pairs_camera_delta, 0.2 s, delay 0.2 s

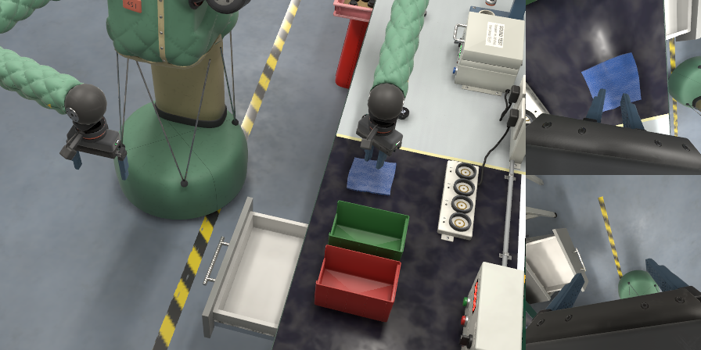R -385 -15 1667, -2 66 75, -96 -21 17, 110. L 293 -39 1842, -2 66 75, -70 -54 46, 28. Camera 2172, 1 -66 -75

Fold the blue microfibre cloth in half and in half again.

R: position x=+0 y=+0 z=+0 rotation rx=-0.1 ry=+0.0 rz=+0.0 | L: position x=+3 y=-7 z=+12 rotation rx=-0.6 ry=+11.7 rz=+13.4
